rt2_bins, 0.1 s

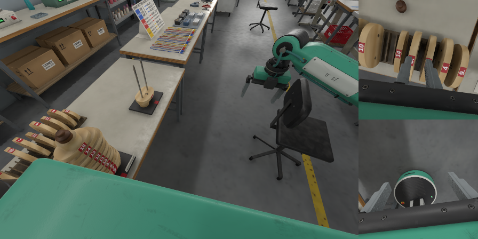R 611 -209 1054, 0 0 -100, -9 -100 0, 110. L 56 814 958, 9 -27 -96, -100 1 -9, 26. Base. Camera 125 18 1457, 59 13 -80, 22 -98 0

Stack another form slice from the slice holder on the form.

0 128 128 128 128 128 128 0 115 134 122 124 131 126 196 128 128 128
